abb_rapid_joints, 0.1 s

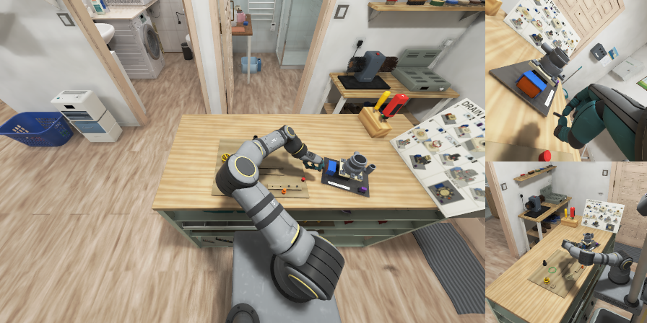R joints -51 68 -71 100 11 66 101, 422 -148 75, -12 -29 -95, -44 -84 31, 0, tips 15 29 90, 16 45 92, 5 36 57. Torso joints 592. Base. Head 0 53. Camera 14 159 676, 60 0 -80, 0 -100 0
MoveAbsJ [-51.2,68.3,-71.5,100.0,10.6,66.1,100.9], vmax, fine, tool0;
g_MoveTo 0.0;
Set_thumb [15.1,28.6,89.9];
Set_index [15.7,45.4,91.5];
Set_middle [5.4,36.4,57.5];
Set_torso [591.8];
Set_base [0.0,0.0,0.0];
Set_head [-0.1,52.9];

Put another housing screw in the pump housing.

MoveAbsJ [-47.5,66.7,-70.6,99.1,7.1,62.0,92.2], vmax, fine, tool0;
g_MoveTo 0.6;
Set_thumb [14.5,30.2,88.9];
Set_index [15.6,42.9,90.3];
Set_middle [5.4,36.3,57.4];
Set_base [0.1,0.0,0.0];
Set_head [0.1,52.9];
